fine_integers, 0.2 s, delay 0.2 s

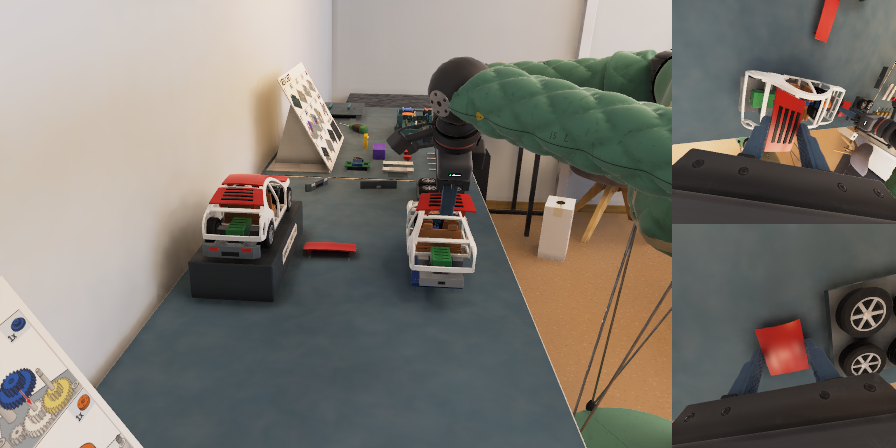R 571 28 871, 0 0 -100, 21 -98 0, 56. L 521 435 1032, 9 -45 -89, 19 -87 46, 38. Camera 418 1312 1336, 29 -88 -38, -95 -32 1
57149,2802,87112,31217,3369,9,5587,52073,43496,103161,26460,2872,584,3760

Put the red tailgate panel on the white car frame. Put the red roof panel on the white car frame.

57145,2808,87081,31220,3369,4,5005,52383,41674,101676,26445,2877,606,3170
